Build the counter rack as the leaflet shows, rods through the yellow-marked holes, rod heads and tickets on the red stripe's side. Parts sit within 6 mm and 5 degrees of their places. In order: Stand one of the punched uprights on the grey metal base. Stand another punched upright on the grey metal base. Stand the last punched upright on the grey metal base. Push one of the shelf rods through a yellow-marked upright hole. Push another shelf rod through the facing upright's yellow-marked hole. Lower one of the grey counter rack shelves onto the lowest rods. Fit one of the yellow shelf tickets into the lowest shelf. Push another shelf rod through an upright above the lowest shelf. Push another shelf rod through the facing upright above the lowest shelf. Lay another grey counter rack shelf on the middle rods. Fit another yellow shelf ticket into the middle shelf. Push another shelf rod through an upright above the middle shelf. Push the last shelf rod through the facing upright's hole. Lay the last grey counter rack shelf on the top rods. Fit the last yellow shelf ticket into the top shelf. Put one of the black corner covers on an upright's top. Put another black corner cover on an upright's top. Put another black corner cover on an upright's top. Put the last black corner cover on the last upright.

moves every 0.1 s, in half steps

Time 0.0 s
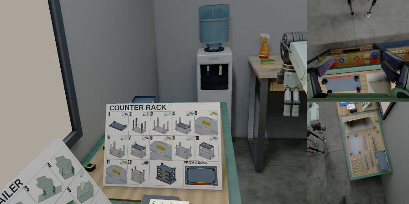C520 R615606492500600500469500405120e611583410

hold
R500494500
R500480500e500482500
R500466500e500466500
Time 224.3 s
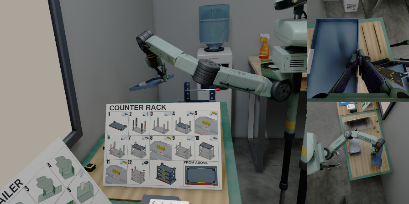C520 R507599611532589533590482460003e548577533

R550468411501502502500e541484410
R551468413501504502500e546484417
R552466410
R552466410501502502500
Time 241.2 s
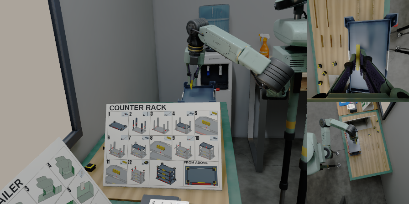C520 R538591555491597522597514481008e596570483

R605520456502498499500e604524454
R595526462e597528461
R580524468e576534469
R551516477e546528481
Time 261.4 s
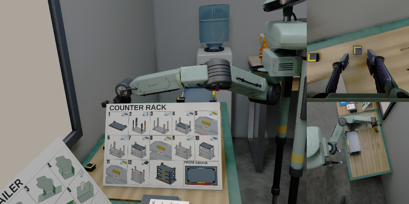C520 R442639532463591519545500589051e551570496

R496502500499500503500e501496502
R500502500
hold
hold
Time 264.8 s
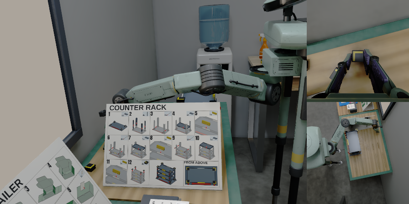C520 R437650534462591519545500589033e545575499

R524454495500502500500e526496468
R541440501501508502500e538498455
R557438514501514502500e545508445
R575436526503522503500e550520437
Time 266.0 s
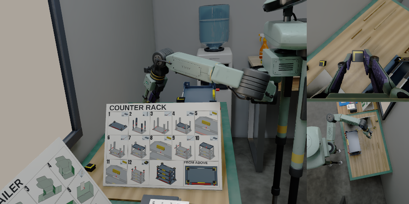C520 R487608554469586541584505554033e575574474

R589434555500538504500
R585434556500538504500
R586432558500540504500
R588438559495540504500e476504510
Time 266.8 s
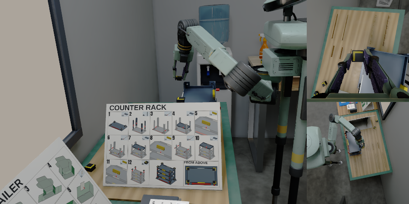C520 R525588579485592537599517497033e568570480

R567514549465530505500e445474557
R545514532475520503500e468474543
R526508516486510502500
R511502506
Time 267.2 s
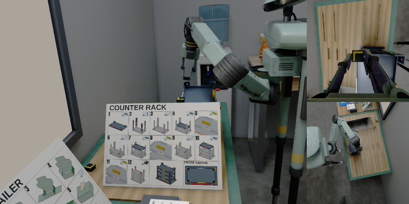C520 R534590585487596523597517482033e561565489

R503500503500502500500
hold
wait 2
R500502500
R499506498
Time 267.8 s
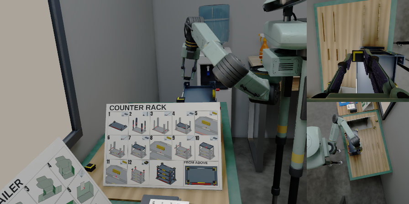C520 R534590585487596524597518482033e560565489

R499508496
R499506498
R499504498
R500502496
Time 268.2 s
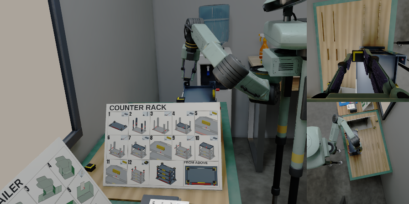C520 R534591585487596524597518482033e560566488

R499502492
R499500492
R497500493
R498502494
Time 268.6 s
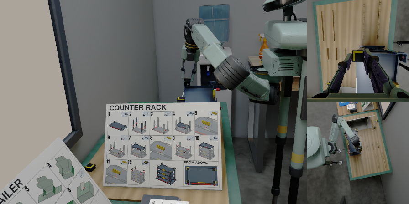C520 R534592583487596524597518482033e561567487

R500502494501500502500
R500502494503502501500
R497502493510502498500
R497506493517502495500
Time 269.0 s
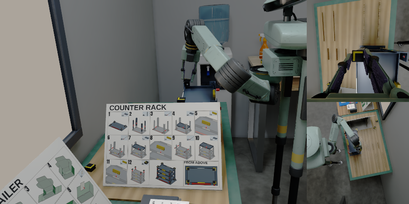C520 R533592582487596526597518481033e562570485

R498508494524504495500
R499510496526506496500
R498508501522504496500
R495504504
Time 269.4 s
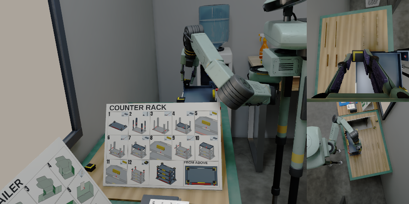C520 R533594581491589545597519482033e562583478

R492502507
R492500507
R493500505
R493500503
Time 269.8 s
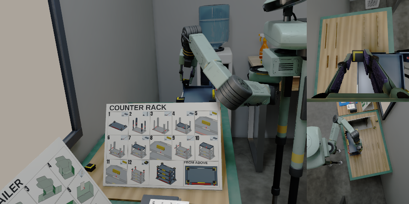C520 R532594582492589545597518482033e561582479

R492500501500500496500
R494502500497500486500
R494506502496500480500
R496510501496500478500
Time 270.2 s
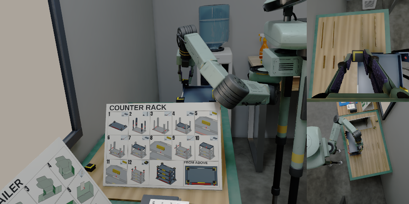C520 R530594582500590543598509481033e558582482

R500506500495500483500
R504504499
R506502500
hold
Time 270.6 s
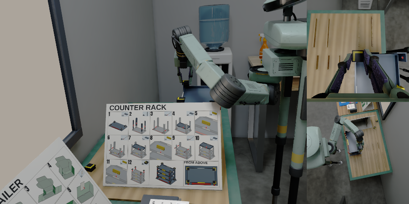C520 R531595582507591541598501481033e557582483

R502500499
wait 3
R500502500
R500506500
R500508500
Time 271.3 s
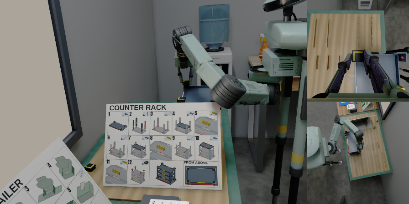C520 R531595582507591542598501481033e557582483

R500500500
hold
hold
hold
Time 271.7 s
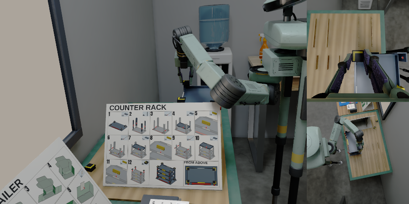C520 R531595582507591541598501481033e557582483

hold
hold
R500500500500500500515
R500500500500500500509
hold
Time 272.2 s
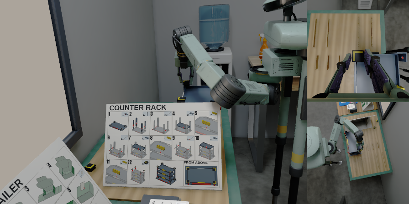C520 R531595582507591541598501481040e557582483

hold
R496492495501498497500
R491474484500494496500
R480458467496488489509
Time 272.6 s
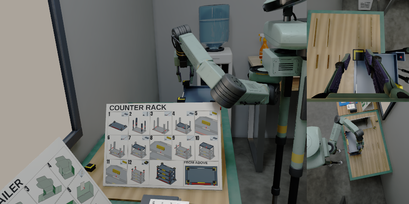C520 R530593581508590542599499483042e557581483

R464456452493474477500
R446462440490460463500
R434470432487452456500
R425480431485444452500
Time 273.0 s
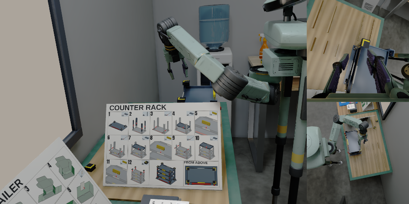C520 R520584568520590539596475510051e559574485

R417498434482438455500
R413522440481436463500
R413544449477434470500
R411560456474434474500
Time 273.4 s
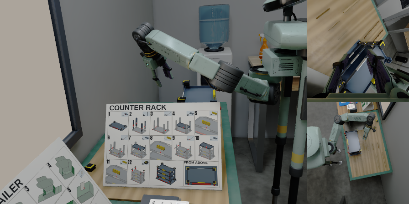C520 R504586556528588539573454551051e556570490

R408566459475434476500
R406568458473432476500
R405568456473432476500
R407568456475434480500
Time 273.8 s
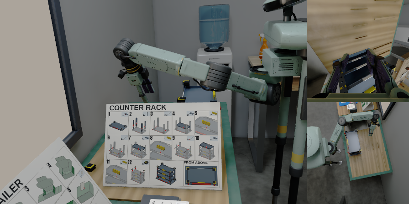C520 R481602545527589536522458588051e548572498

R406572454473434485500
R412576451468440496500
R416580447464446512500
R422582445463454526500
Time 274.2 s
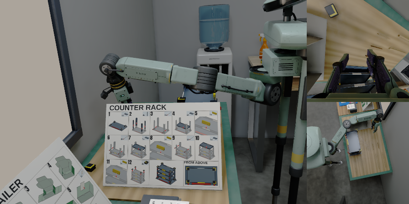C520 R464616536519594529482475595051e540576506

R429584440460458533500
R435580444460464535500
R441572448462470535500e513488488
R454556460470476527500
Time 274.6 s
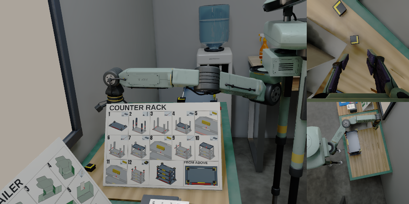C520 R448634522490600499455496589051e542575503

R471536477481486518500
R483518490491492510500
hold
R499502503
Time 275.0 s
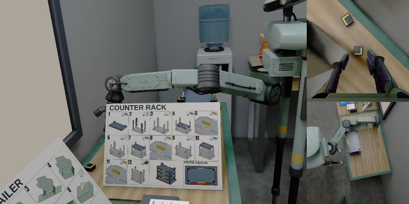C520 R444639518483598490448500585051e542575503

R501502502
hold
hold
R497518497498500501494
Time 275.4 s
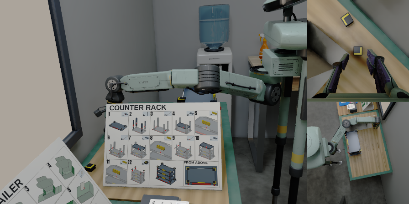C520 R444639518482598490448500585051e542575503

R492536497
R490544497
R492542497
R495532498
